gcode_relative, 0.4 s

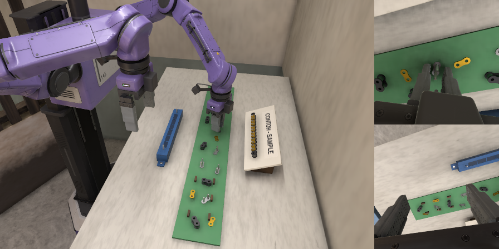R 393 -313 247, 0 0 -100, 0 100 0, 94. L 547 -36 31, 0 0 -100, -31 -95 0, 22. Base. Camera 656 -802 643, -22 75 -62, 96 28 0

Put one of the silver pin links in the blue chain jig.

T2 G91 G1 X0.1 Y-0.1 Z-0.4 A0.0 B0.0 C0.5 S0.0
